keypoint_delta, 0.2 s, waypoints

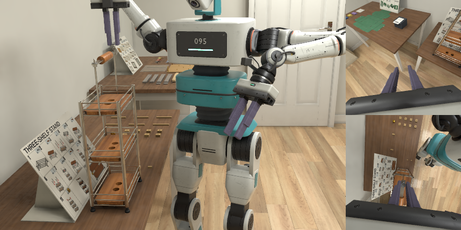R -222 170 1408, 0 100 0, 99 1 -11, 17. L 163 408 1066, -52 77 -38, -60 0 80, 32. Base. Camera 729, -1 31 95, 100 4 0

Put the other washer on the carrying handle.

R498502501505500498497500499 L500500500 B500500500
